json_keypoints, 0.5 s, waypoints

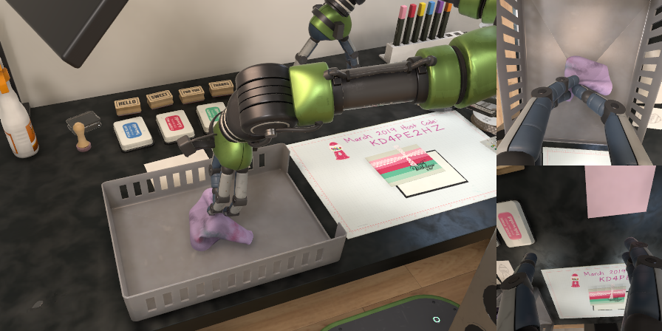R 482 86 99, 2 1 -100, -2 -100 -2, 126, tips 0 -75 146, 12 74 147, -12 74 147. L 194 418 79, -1 23 -97, 100 0 -2, 0, tips 0 -2 143, 12 -8 150, -12 -19 144. Camera -361 566 623, 73 -26 -63, -34 -94 0
{"right": {"points": [480.5, 84.6, 219.4, 483.7, 159.5, 100.5, 481.0, 13.4, 98.3], "thumb": [0.0, -74.8, 145.6], "index": [11.5, 73.6, 146.7], "middle": [-11.5, 73.6, 146.7]}, "left": {"points": [195.7, 390.4, 195.6, 203.9, 418.2, 78.7, 183.9, 418.2, 79.0], "thumb": [0.0, -2.0, 143.0], "index": [11.5, -8.4, 149.9], "middle": [-11.5, -18.9, 144.4]}}

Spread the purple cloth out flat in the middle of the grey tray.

{"right": {"points": [480.4, 84.6, 219.4, 483.7, 159.5, 100.6, 481.0, 13.4, 98.3]}, "left": {"points": [192.8, 385.2, 240.3, 200.9, 428.2, 128.1, 180.9, 428.1, 128.4], "thumb": [0.0, -11.5, 137.0], "index": [11.5, 13.3, 139.5], "middle": [-11.5, -19.6, 144.5]}}
